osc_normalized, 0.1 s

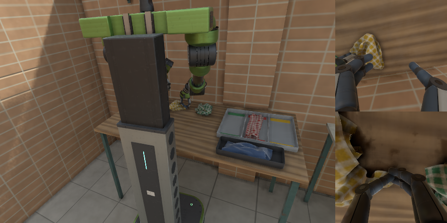R 645 34 14, 0 -2 -100, 10 -99 2, 0, tips 0 -2 141, 12 3 143, -12 6 144. L 660 233 171, 0 0 -100, 38 93 0, 79, tips 0 49 146, 12 -47 147, -12 -47 147. Base. Camera -781 -405 771, 81 35 -47, 36 -93 -8

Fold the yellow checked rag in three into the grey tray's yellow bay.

[-0.002, -0.004, 0.030, 0.009, -0.003, -0.014, 1.00, 0.000, 0.000, 0.000, 0.000, 0.000, 0.000, 0.000, 0.000, 0.000, 0.000, 0.000, 0.000, 0.000, 0.000, 0.000, -0.26, 0.000, 0.000, 0.000, 0.000, 0.000, 0.000, 0.000, 0.000, 0.000, 0.000, 0.000, 0.000]
